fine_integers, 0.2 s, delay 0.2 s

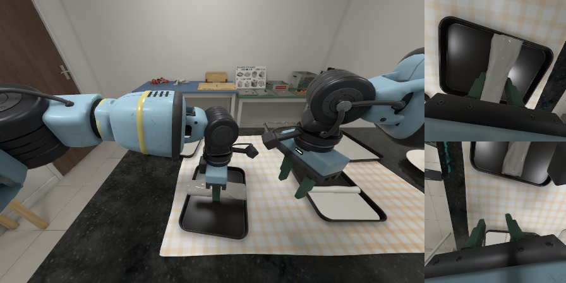R 431 -189 122, 0 -1 -100, 95 31 0, 44. L 471 -13 47, 0 0 -100, -100 9 0, 40. Base. Head 0 35. Camera 212 0 399, 82 0 -57, 0 -100 0
43060,-18907,12235,18452,25367,-105,4414,47118,-1269,4689,-21153,23189,-1,4022,0,0,0,15,6118

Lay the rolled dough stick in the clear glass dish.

43071,-18931,12238,18452,25366,-104,4414,47401,-923,8333,-21051,23281,-1,3812,-1,-15,0,24,6121
